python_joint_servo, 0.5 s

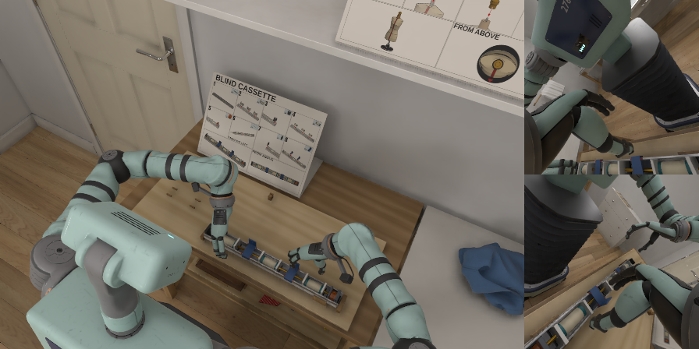R joints 80 78 -72 108 147 -73 -46, 440 -202 126, -1 0 -100, -21 98 0, 60, tips 13 3 105, 18 76 105, 3 75 105. L joints 83 43 -62 102 153 -100 -51, 381 21 151, 1 -13 -99, 90 44 -5, 60, tips 13 -3 105, 18 -75 105, 3 -76 106. Torso joints 205. Base. Camera -39 -340 1128, 54 31 -78, 50 -87 0
right.servo_j([1.389, 1.365, -1.260, 1.882, 2.563, -1.278, -0.799])
right.gripper.move(0.060)
right.move_thumb(0.013, 0.003, 0.105)
right.move_index(0.018, 0.076, 0.105)
right.move_middle(0.003, 0.075, 0.105)
left.servo_j([1.456, 0.745, -1.081, 1.772, 2.666, -1.742, -0.891])
left.gripper.move(0.060)
left.move_thumb(0.013, -0.003, 0.105)
left.move_index(0.018, -0.075, 0.105)
left.move_middle(0.003, -0.076, 0.106)
torso.move(0.205)
base.move(0.000, 0.000, 0.000)

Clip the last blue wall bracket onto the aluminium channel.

finish()
